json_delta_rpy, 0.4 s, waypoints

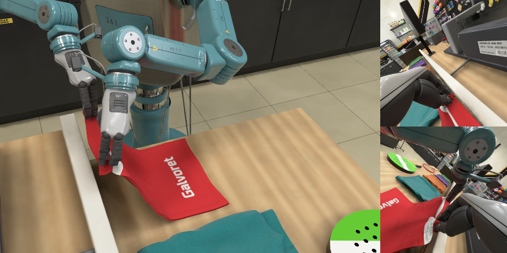R 588 159 999, 16 18 -97, 65 72 24, 1, tips 15 35 125, 21 50 126, 5 52 126. L 703 269 1000, 21 -14 -97, -81 -58 -9, 0, tips 15 -37 125, 22 -51 126, 3 -49 126. Camera 1163 611 1561, -71 -26 -65, -38 93 4

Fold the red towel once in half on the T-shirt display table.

{"right": {"position": {"x": -5.1, "y": 4.7, "z": -18.6}, "rotation": {"roll": -0.3, "pitch": -0.7, "yaw": 0.8}, "grip": 0.00, "thumb": {"thumb_x": 5.6, "thumb_y": 41.5, "thumb_z": -22.7}, "index": {"index_x": -3.6, "index_y": -27.7, "index_z": -15.0}, "middle": {"middle_x": 0.1, "middle_y": -14.4, "middle_z": -8.4}}, "left": {"position": {"x": -7.9, "y": 8.8, "z": -17.5}, "rotation": {"roll": -0.5, "pitch": -0.6, "yaw": -0.2}, "thumb": {"thumb_x": 5.6, "thumb_y": -42.4, "thumb_z": -22.6}, "index": {"index_x": -3.9, "index_y": 27.5, "index_z": -14.5}, "middle": {"middle_x": 2.5, "middle_y": 13.8, "middle_z": -8.1}}}
